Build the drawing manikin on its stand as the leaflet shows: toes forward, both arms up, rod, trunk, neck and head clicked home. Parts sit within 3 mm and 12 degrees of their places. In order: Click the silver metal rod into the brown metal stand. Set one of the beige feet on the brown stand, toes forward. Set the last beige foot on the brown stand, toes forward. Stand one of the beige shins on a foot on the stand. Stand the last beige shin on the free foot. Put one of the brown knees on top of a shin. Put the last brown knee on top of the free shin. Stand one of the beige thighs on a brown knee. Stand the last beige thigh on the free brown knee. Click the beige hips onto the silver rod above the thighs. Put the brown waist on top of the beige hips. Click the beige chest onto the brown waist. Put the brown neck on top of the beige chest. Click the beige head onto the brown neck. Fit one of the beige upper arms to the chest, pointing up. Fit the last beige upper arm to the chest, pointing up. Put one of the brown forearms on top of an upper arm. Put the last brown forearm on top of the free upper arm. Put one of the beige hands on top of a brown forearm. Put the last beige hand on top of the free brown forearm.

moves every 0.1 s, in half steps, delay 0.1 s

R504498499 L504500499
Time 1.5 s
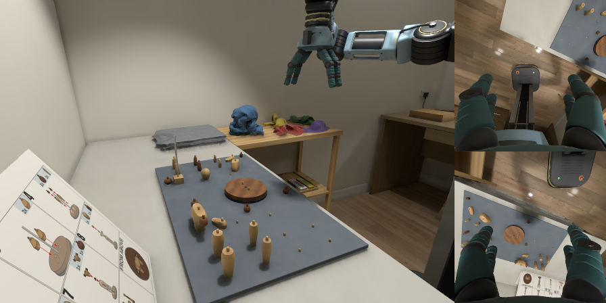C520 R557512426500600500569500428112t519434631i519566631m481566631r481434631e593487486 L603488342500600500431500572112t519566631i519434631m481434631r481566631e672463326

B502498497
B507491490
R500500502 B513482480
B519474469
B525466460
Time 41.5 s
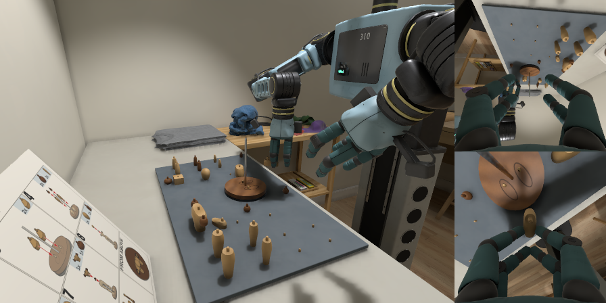C520 R536569419501600500528499596013t519485630i519514631m481506628r481494628e533521495 L543539349472575560409500458045t519530631i519469631m481469631r481530631e635489320

R458496494498454502500
R456498494500452502500
R456502494500452502500
R458508496498452502500
R467522498498456502500
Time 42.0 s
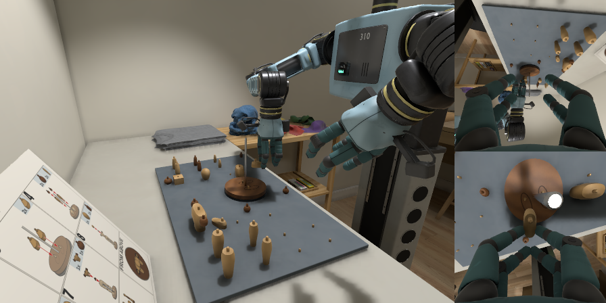C520 R527569417500600501493499600012t519485630i519514631m481506628r481494628e530517494 L543539349472575560409500458045t519530631i519469631m481469631r481530631e635489320

R478538500498462502500
R488556502498474500500
R494562501
R498548502
hold
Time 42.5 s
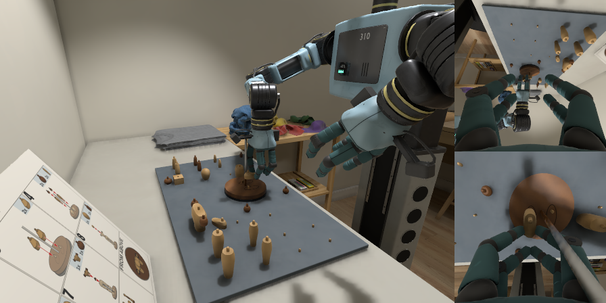C520 R522577417500600500468500595012t519485630i519514631m481506628r481494628e531517493 L543539349472575560409500458045t519530631i519469631m481469631r481530631e635489320

R503508504500500502500
hold
R502498502
hold
hold
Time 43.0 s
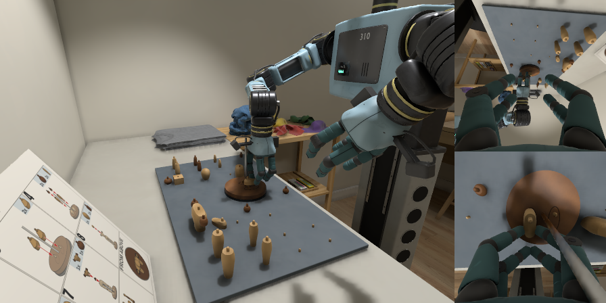C520 R522581417500600500468500595012t519485630i519514631m481506628r481494628e532519493 L543539349472575561409500458045t519530631i519469631m481469631r481530631e635489320

R503502506502498502500
R506508509503498504500
R506510509503498504500
R503508506
hold
hold
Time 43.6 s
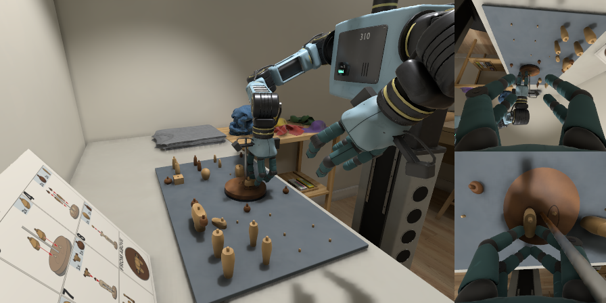C520 R522582418498600502467498594012t519485630i519514631m481506628r481494628e532519493 L543539349472575561409500458045t519530631i519469631m481469631r481530631e635489320

hold
R502500502
R503502504
R503506504
R502508502
R502510502
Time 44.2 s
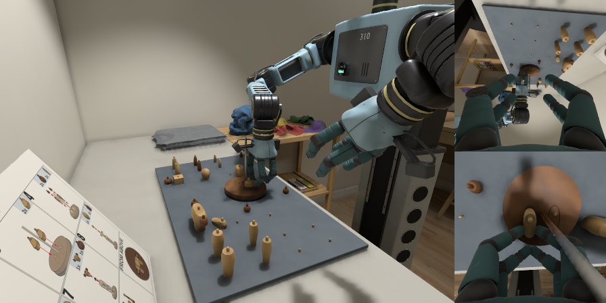C520 R522583418498600502467498594012t519485630i519514631m481506628r481494628e532519493 L543539349472575561409500458045t519530631i519469631m481469631r481530631e635489320

R502510502
hold
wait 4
R501500504
hold
hold
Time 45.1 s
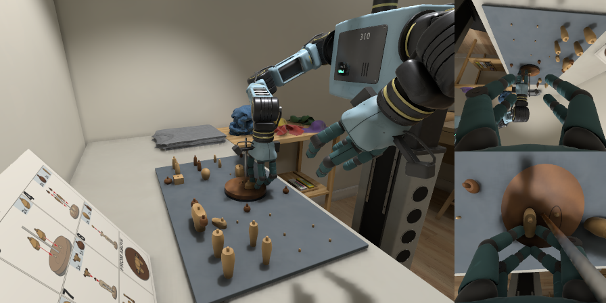C520 R522585418498600502467498594012t519485630i519514631m481506628r481494628e532520492 L543539349472575561409500458045t519530631i519469631m481469631r481530631e635489320

Rt500504499i500492497m500496498r500504498
Rt500501500i500501500m500499500r500499500
Rt500498500i500502500m500502500r500498500
Rt500496500i500504500m500504500r500496500
Rt500496500m500504500
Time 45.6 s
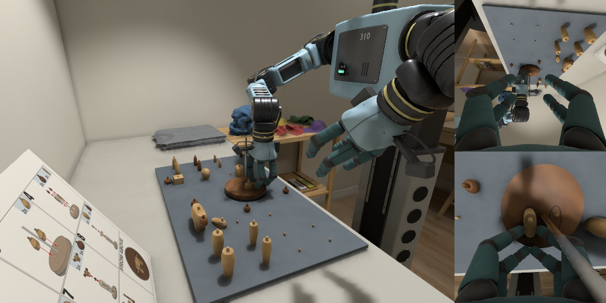C520 R522585418498600502467498594016t519484630i519516631m481507629r481492629e532520493 L543539349472575561409500458045t519530631i519469631m481469631r481530631e635489320

hold
Rt500497500
hold
hold
Rt500498501
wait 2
R514480508
R527456511502500498500
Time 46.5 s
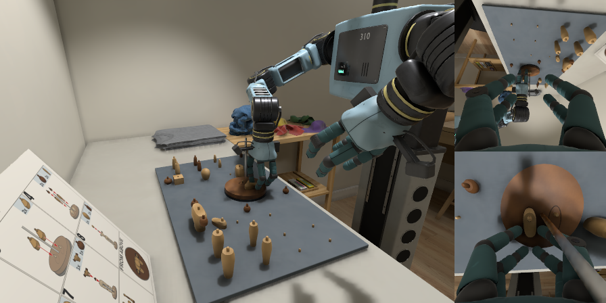C520 R523585418498600502467498594023t519480631i519519631m481511629r481490629e532520493 L543539349472575561409500458045t519530631i519469631m481469631r481530631e635489320

R533428514503502493500t500501500m500504501r500495501
R529410515504502489500t500502500m500506502r500493502e489478506
R506390511506506478500i500501500m500507502r500493502e489470494
R483378505509510470500e486456480
R460372502509512462500m500504501r500497501e480430467
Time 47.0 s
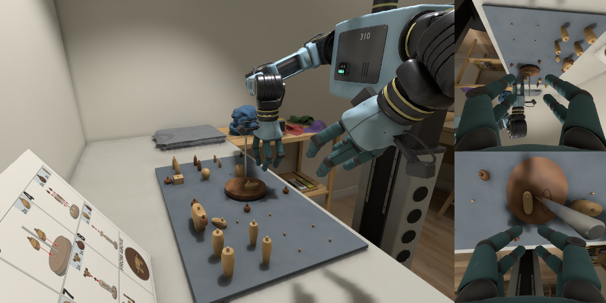C520 R527568420506600504469498595022t519481631i519519631m481516630r481483630e530516495 L543539349472574561409500458045t519530631i519469631m481469631r481530631e635489320

R449376499509510460500t500499500e476404462
R443392499507510464500e482400461
R445414500505508471500r500499500e491410461
R462446501503506481500
R482472501
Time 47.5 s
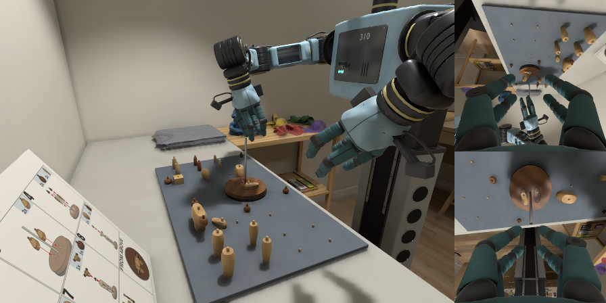C520 R516545420532594508476500597023t519480631i519520631m481519631r481481631e526499488 L543539349472575561409500458045t519530631i519469631m481469631r481530631e635489320

hold
hold
hold
R501504504500500502500t500505500i500495500m500495500r500505500
R501508504
R502512502t500505500i500495500m500495500
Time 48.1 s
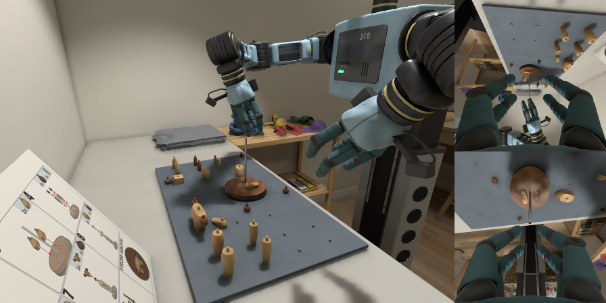C520 R515543420534594508476500597019t519483631i519518631m481517631r481483631e526495486 L543539349472575561409500458045t519530631i519469631m481469631r481530631e635489320

R502512502t500505500i500495500m500495500r500505500
R502512502t500505500i500495500m500495500r500505500
R503510504t500505500i500495500m500495500r500505500
R503510504t500505500i500495500m500495500r500505500
R503510504t500505500i500495500m500495500r500505500
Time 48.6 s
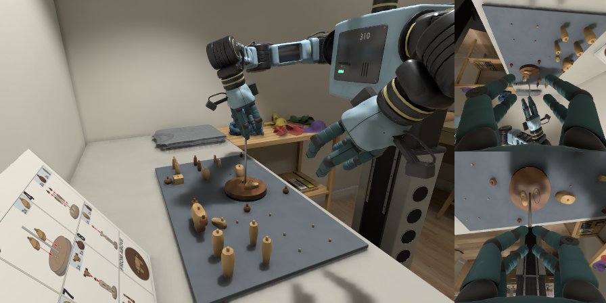C520 R515546420533594508476500597004t519490631i519510631m481510631r481490631e526496486 L543539349472575561409500458045t519530631i519469631m481469631r481530631e635489320

Rt500505500i500495500m500495500r500505500
Rt500503499i500496498m500496498r500504498
Rt500504497i500492496m500493496r500507496
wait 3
R500504502i500494497
R500506502
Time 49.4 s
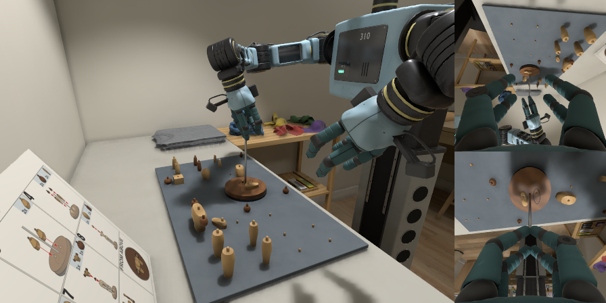C520 R515547420533594508476500597000t519493630i519507630m481506630r481494630e526497486 L543539349472575561409500458045t519530631i519469631m481469631r481530631e635489320

R500508502
R501510504
hold
hold
R501486504 L478518514491490496500t500495500i500505500m500505500r500495500
R501466506 L458536526482480491500
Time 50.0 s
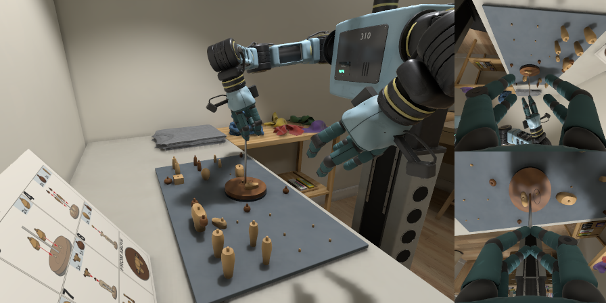C520 R515547420533594508476500597000t518493630i519507630m481506630r481494630e526497486 L543539349472575561409500458045t519530631i519469631m481469631r481530631e634489320

R502464522501514496500 L442550537475472486500t500495500i500505500m500505500r500495500
R504474540501528494500t500503499i500495498m500493497 L438552540473470485500t500495500i500505500m500505500r500495500
R504488554500538492500t500504499i500493498m500492497r500508497 L437552542472468483500t500493499i500510498m500510498r500490498
R503494560500542492500t500505498i500492497m500491496r500509496 L437552542472468483500t500498500i500503500m500503500r500497500
R504498562500544490500t500506497i500490495m500490495r500510495 L435554543474468481500
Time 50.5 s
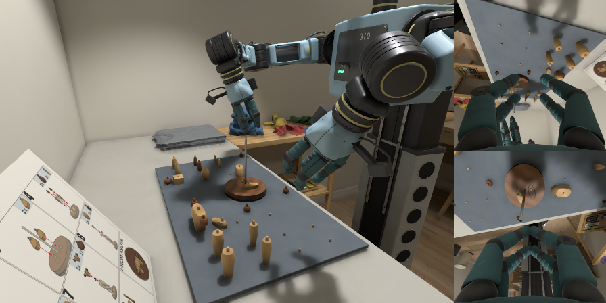C520 R515542425536593504489500599000t519494630i519506630m481506630r481494630e525496493 L532550355471586543418501443029t519522631i519477631m481477631r481523631e622490318

R502498563500546490500t500508497i500489494m500488494r500512494 L435556543476468480500e379506507
R502498563500546488500t500508496i500487493m500487493r500513493 L433556543476468478500e373508518
R502498565500544488500t500509496i500486493m500486493r500514493 L432554541476468478500e366510532
R502496565498544490500t500510495i500485492m500485492r500515492 L432554541477468476500e364514544
R502496565498544490500i500484491m500484491r500516491 L433556543477468476500
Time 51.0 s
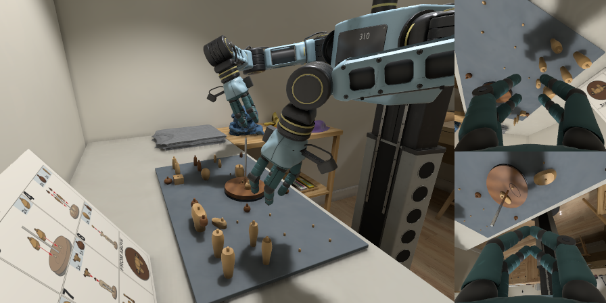C520 R515542437542590491522500598000t519494630i519505630m481505630r481494630e526499512 L518562363479595521433501426028t519522631i519478631m481478631r481522631e597492320

R502496565496544491500t500511495i500483491m500483491r500517491 L434560541479468475500
R502496565496544491500t500512494i500482490m500482490r500518490 L438564540481470475500
R502498565496544491500i500481489m500480489r500519489 L447568534483470475500
R502498563496544491500t500513493i500480488m500479488r500520488 L460568528485472476500
R502498563494544491500t500514493i500479487m500478487r500521487 L479550518489480484500
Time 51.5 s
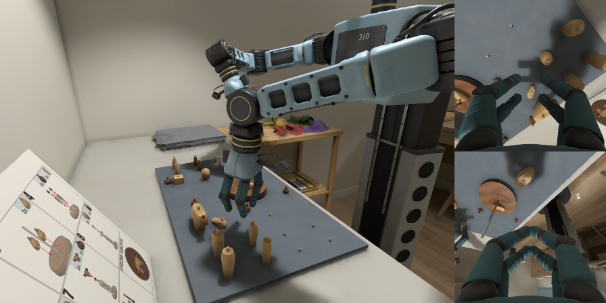C520 R516541450541587474553500585000t519495630i519505630m481505630r481495630e532501531 L504575371495600504451501413028t519522631i519478631m481478631r481522631e571497334

R504498564494544491500t500514492i500478486m500478486r500523486
R504496564495544493500t500515491i500477485m500477485r500524485
R504496564495544493500t500516491i500476484m500476484 L502500500
R502496563493544493500t500516491i500475484m500475484r500525484
R500498565493544495500t500517491i500474483m500474483r500526483
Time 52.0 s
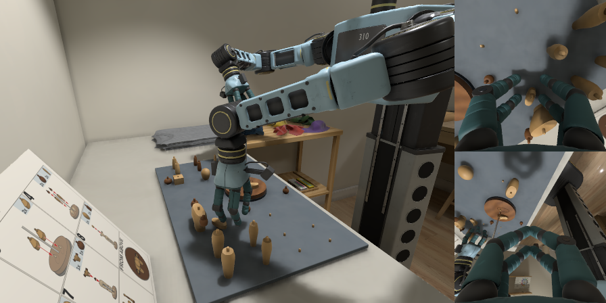C520 R516541464534584458578500563000t519495629i519505630m481505630r481495630e543500548 L501582373502600499459500409028t519522631i519478631m481478631r481522631e565500341

R502498565491544496500t500517490m500474482
R502498565491544496500
R504498564491544496500
R502498565491544496500
R502498565491544498500
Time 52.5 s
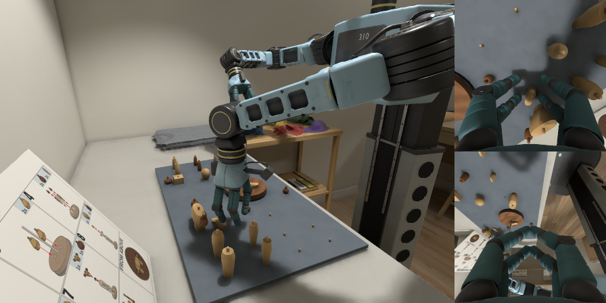C520 R515540477520579443594500534000t519495629i519505630m481505630r481495630e560496562 L501582373502600499459500409028t519522631i519478631m481478631r481522631e564500341

R502498565491544498500
R504498566491544498500
R504496562492542500500
R504498544494530499500
R502498522498516500500
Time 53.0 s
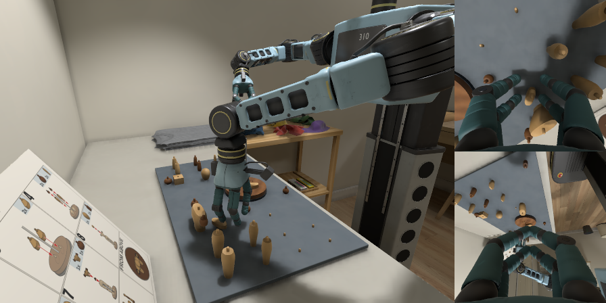C520 R515540491501575434600500502000t519495629i519505630m481505630r481495630e578487569 L501582373502600499459500409028t519522631i519478631m481478631r481522631e564500341

hold
hold
hold
hold
R504498499
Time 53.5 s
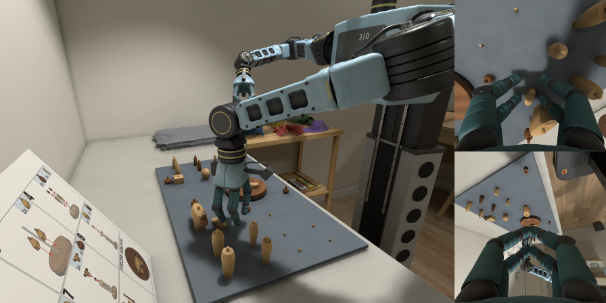C520 R515540494497574433600500495000t519495629i519505630m481505630r481495630e582485570 L501582373502600499459500409028t519522631i519478631m481478631r481522631e564500341

hold
R504498497 L501500496
R503498495
L503500495
hold
hold
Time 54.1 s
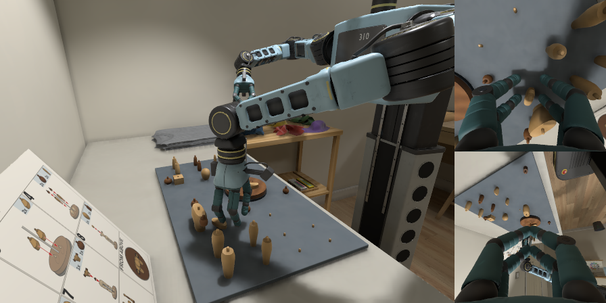C520 R515540494497575433600500495000t519495629i519505630m481505630r481495630e582485570 L501582372502600499459500409028t519522631i519478631m481478631r481522631e565500341

L502498500
hold
L498508500500502500500
L494524499500506500500
L490536500500506500500
L490538500
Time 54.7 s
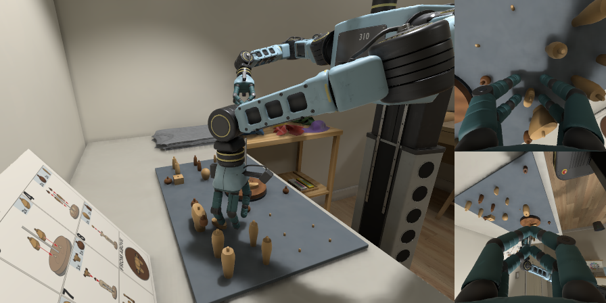C520 R515540494497574433600500495000t519495629i519505630m481505630r481495630e582485570 L500584372503600499458500409028t519522631i519478631m481478631r481522631e564501342

L492530501
hold
hold
L502500500
hold
hold
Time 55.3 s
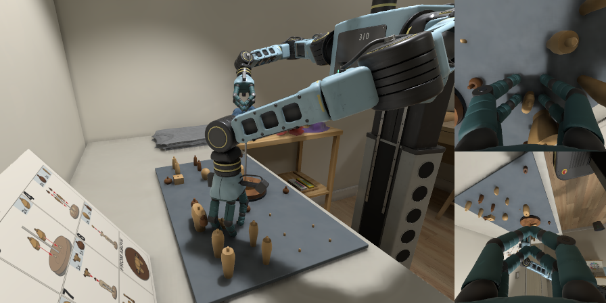C520 R515540494497574433600500495000t519495629i519505630m481505630r481495630e582485570 L499589373502600499457500410028t519522631i519478631m481478631r481522631e562504345

Lt500495500i500505500m500505500r500495500
L502500500
Lt500494500i500505500m500505500r500495500
Lt500494500i500505500m500505500r500495500
Lt500499500i500501500m500501500r500499500
Lt500496498i500507498m500507498r500493498
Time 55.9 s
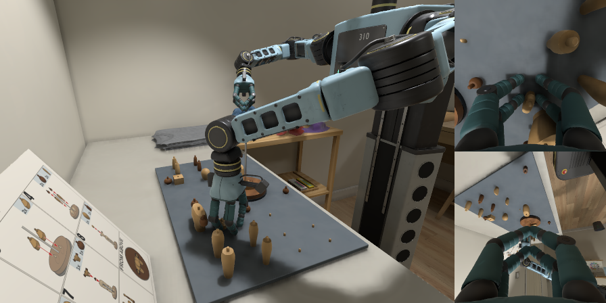C520 R515540494497574433600500495000t519495629i519505630m481505630r481495630e582485570 L499589373502600499457500410014t519514631i519484631m481484631r481516631e562504345

Lt500494497i500511496m500512496r500489496
Lt500491496i500514494m500515494r500485494
hold
Lt500495499i500507497m500512495r500487495
Lt500497500i500505499m500506498r500494498
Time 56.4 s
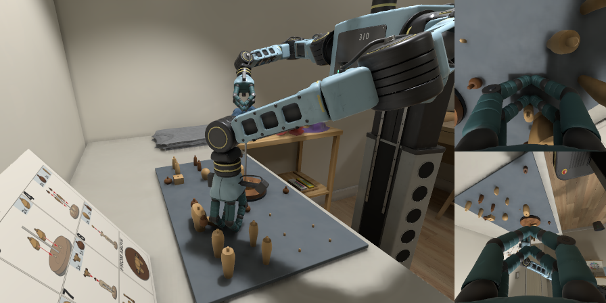C520 R515540494497574433600500495000t519495629i519505630m481505630r481495630e582485570 L499589373502600499457500410000t519507628i519495627m481494628r481506628e562504345

Lt500505503i500492504m500494503r500507503
Lr500507503
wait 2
Lt500507501i500493501m500493501r500507501
Lt500513500i500487500m500486500r500513500
Lm500487500r500514500
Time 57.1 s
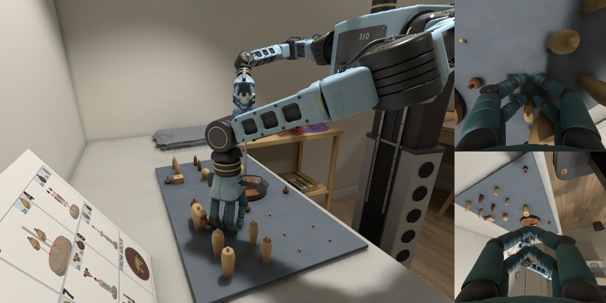C520 R515540494497574433600500495000t519495629i519505630m481505630r481495630e582485570 L499589373502600499457500410011t519514631i519486631m481487631r481513631e562504345

Lm500490500r500511500
Lm500496500r500504500
hold
hold
L506488497
L509476496
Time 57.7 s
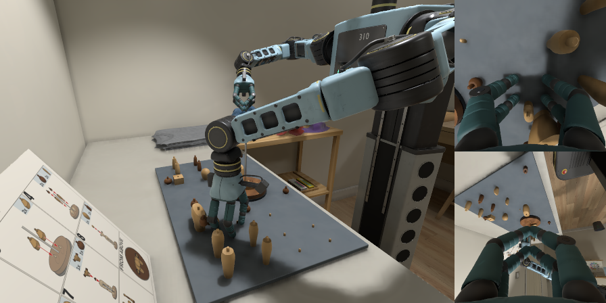C520 R515540494497574433600500495000t519495629i519505630m481505630r481495630e582485570 L499589373502600499457500410034t519525631i519475631m481475631r481526631e562504345

L513464495
L517460495
L513468495
hold
hold
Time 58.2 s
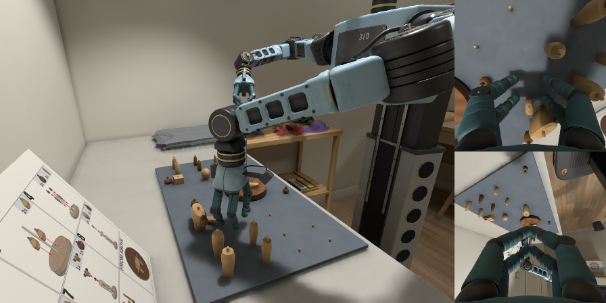C520 R515540494497574433600500495000t519495629i519505630m481505630r481495630e582485570 L501583372502600499457500410034t519525631i519475631m481474631r481526631e565501341

hold
hold
L497498505500486500500t500504500i500496500m500497500r500503500
L490498510500470500500
L485500515500458500500m500497500
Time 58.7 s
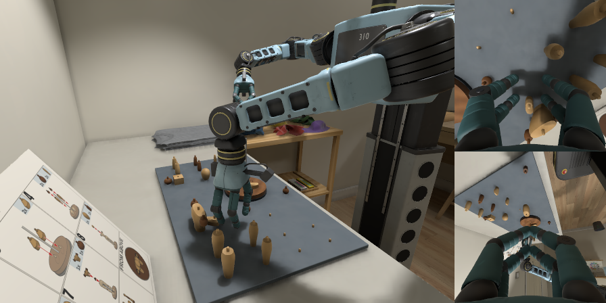C520 R515540494497574433600500495000t519495629i519505630m481505630r481495630e582485570 L501582372502600499458500409036t519526631i519474631m481474631r481526631e564501341

L483500517500456500500
L483500519500454500500
L483500519500454500500
L481500520500454502500
L481500518500454502500
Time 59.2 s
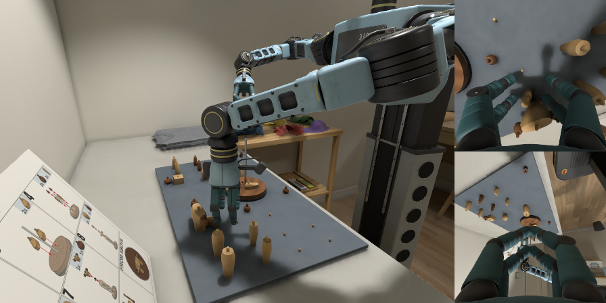C520 R515540494497574433600500495000t519495629i519505630m481505630r481495630e582485570 L497582376503600499489500401042t519529631i519471631m481471631r481529631e561502346

L481500516500454502500
L481500518500456500500
L479500516500456500500
L479502518500458500500
L486514511500468502500
